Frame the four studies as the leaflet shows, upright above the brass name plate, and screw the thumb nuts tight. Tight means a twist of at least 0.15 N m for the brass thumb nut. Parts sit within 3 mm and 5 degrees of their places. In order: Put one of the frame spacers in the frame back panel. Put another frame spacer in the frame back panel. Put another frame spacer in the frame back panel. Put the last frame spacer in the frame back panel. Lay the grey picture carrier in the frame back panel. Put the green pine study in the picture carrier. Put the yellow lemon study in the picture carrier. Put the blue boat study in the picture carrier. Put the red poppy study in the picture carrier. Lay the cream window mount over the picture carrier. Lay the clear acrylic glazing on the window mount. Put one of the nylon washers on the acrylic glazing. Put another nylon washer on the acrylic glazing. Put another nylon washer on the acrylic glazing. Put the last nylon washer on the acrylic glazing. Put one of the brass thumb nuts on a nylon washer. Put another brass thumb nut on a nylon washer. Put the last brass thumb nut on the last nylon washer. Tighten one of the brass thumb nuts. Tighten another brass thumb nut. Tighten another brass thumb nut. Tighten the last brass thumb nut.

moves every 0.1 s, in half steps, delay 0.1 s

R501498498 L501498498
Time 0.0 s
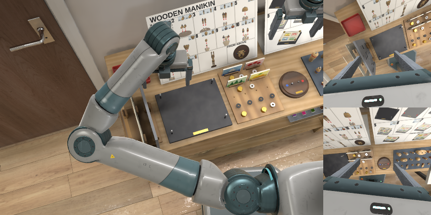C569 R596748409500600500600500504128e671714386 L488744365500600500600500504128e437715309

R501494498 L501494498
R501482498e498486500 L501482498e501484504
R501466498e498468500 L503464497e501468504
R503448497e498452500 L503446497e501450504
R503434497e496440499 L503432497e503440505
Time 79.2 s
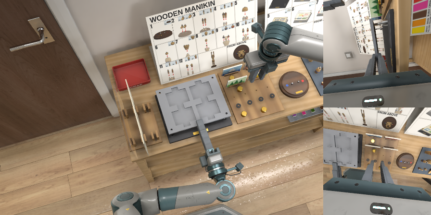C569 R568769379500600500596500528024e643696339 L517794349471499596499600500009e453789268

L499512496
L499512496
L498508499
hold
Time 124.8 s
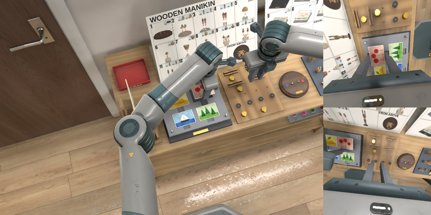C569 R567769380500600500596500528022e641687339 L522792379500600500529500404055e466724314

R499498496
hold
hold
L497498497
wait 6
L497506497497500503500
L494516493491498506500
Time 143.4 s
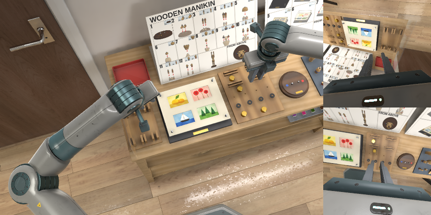C569 R567769379500600500596500528022e641687339 L469752351511596527414522454032e402715281

Re493500504 L389504458458538522500e488434493
L412506465467528518500e490438494
L445504476480518511500e495460497
Le500480500
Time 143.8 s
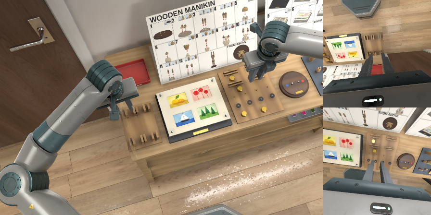C569 R567769379500600500596500528022e641686339 L452752345502600502405503470032e399705279

hold
hold
hold
hold
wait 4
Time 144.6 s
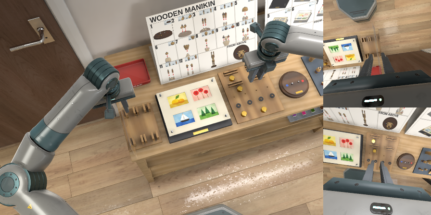C569 R567769379500600500596500528022e641686339 L450753344501600500404501472032e399702278

hold
L501500498
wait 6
L500514498500500502500
L500530498
L500546498
L500552498
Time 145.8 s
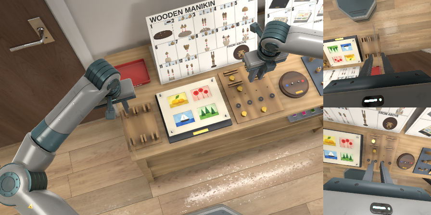C569 R567769379500600500596500528022e641686339 L450755344500600500404500472032e399703279

L500546498
L500538498
L501524498
hold
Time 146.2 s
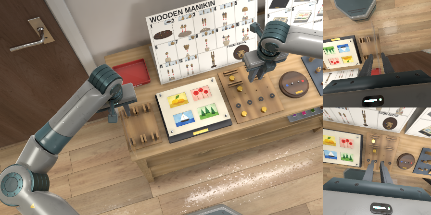C569 R567769379500600500596500528022e641686339 L450762345500600499404500472032e399707278

hold
hold
hold
L500498498502500500468
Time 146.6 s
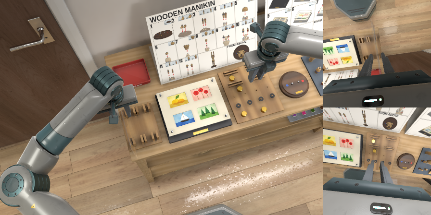C569 R567769379500600500596500528022e641686339 L450764345500600500404500472032e399708278

hold
hold
hold
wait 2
L501476498
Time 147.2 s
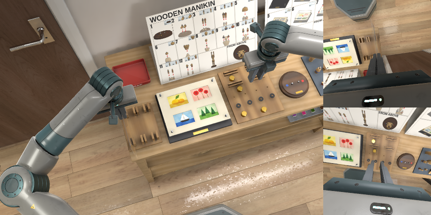C569 R567769379500600500596500528022e641686339 L450764345500600500404500472003e398708278

L501454498
L502428500
Re493502504 L511418502502498500500e509456512
Re497510503 L542424513511490495500e514462515
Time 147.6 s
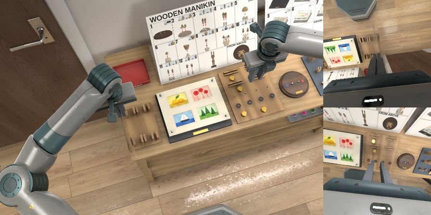C569 R567769379500600500596500528022e641686339 L450756345500600500404500472003e399704279

L581438528524480488500
L612452539533472482500
L628460544536468479500
L635474540542464476500
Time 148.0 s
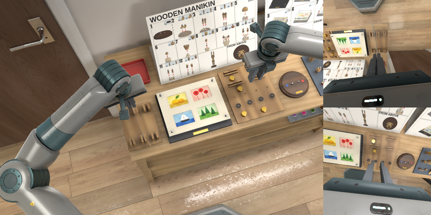C569 R567769379500600500596500528022e641687339 L465747351506599516409512461003e402701282

L635486532545462473500
L630502519548460470500
L620514504550460470500
L614524494550458470500
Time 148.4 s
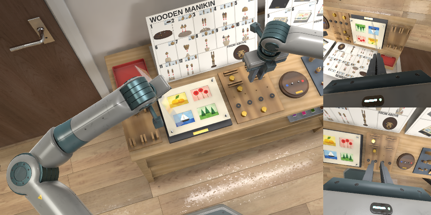C569 R567769379500600499596500528022e641687339 L486747355512589543422536448003e406707286

L606530487550458470500
L599536485550458470500
L591540485550460470500
L579544485552460469500
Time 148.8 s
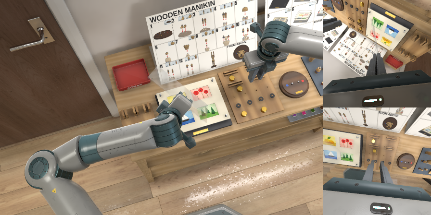C569 R567769379500600500596500528022e641687339 L500752354512574566440559445003e410717289

L569546486552458467500
L556552485552458467500
L545558483552458469500
L537562483552458469500
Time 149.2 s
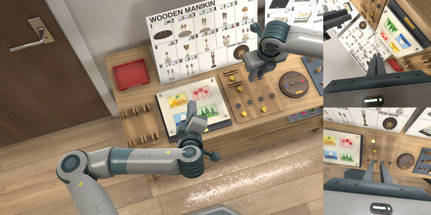C569 R567769379500600500596500528022e641687339 L510761353504551586464581454003e423739292

L533566482551458472500e594636470
L528572481551458472500e594634455
L524576482549460474500e591642431
L516580482542466478500e579642407
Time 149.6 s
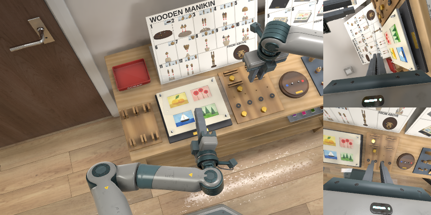C569 R567769379500600500596500528022e641687339 L516772351488525596487595473003e438762288

L507580486535474482500e565630394
L499574488525480486500e548604400
L496564493519486491500e535572424
L497542495511492495500e520540456
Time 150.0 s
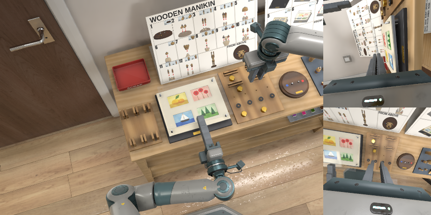C569 R567769379500600500596500528022e641687339 L517786349474508596501600491003e451786270

R500498498 L497522497508496498500
hold
hold
hold
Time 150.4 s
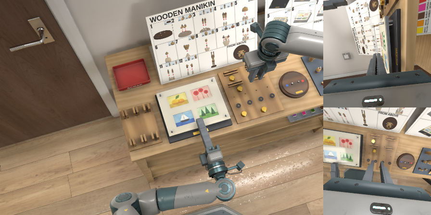C569 R567769379500600499596500528022e641687339 L517789349472506596502600494003e453789267

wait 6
L498496499
hold
hold
L498496499
hold
hold
L500500498
L500504498
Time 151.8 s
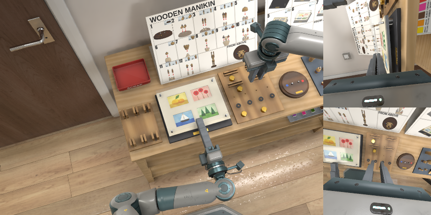C569 R567769379500600500596500528022e641687339 L517789349472506596502600494003e452789267

L500508498502498500500
L500510498
L500512498
L500512498500500500500
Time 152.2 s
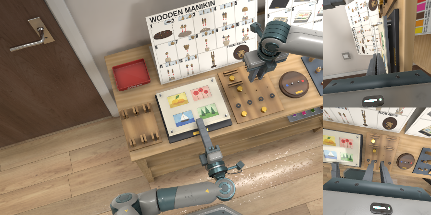C569 R567769379500600500596500528022e641687339 L517791349471506596502600495003e453789267

L500512498
L500512498498500500500
L500512498
L500508498
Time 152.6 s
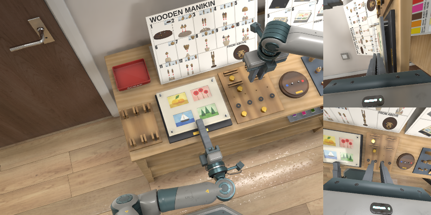C569 R567769379500600500596500528022e641687339 L517794349471507596502600493003e453790266

hold
hold
hold
L498498499500500498514
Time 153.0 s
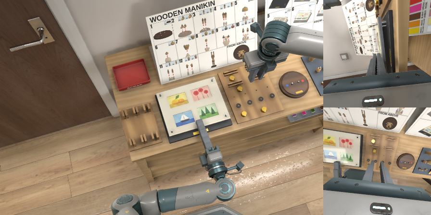C569 R567769379500600500596500528022e641687339 L517794349471507596502600493003e454790266

L498498499500500498506
hold
L500502498500500500500
L499498494
